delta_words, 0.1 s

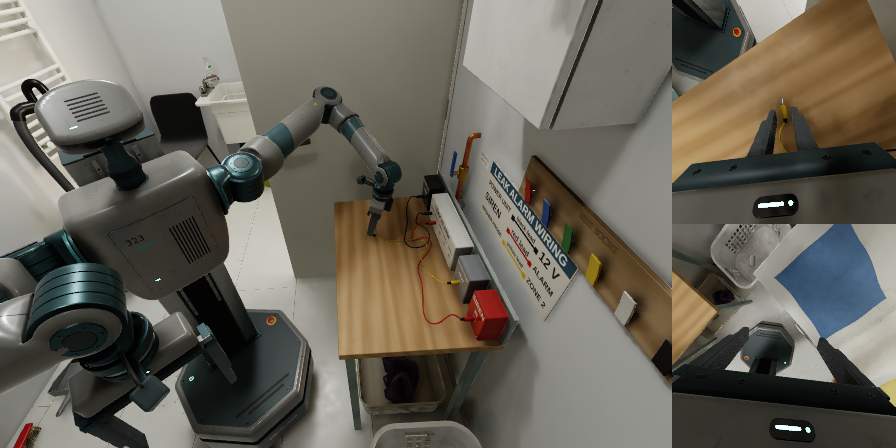R -268 499 171, 0 100 0, -76 0 -65, 128. L 70 809 875, -20 98 8, 36 0 93, 28. Base. Camera 848, -5 66 75, 100 8 0

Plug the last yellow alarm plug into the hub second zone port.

R right 0 tipaway 0 L down 16 tipaway 0 B500500500
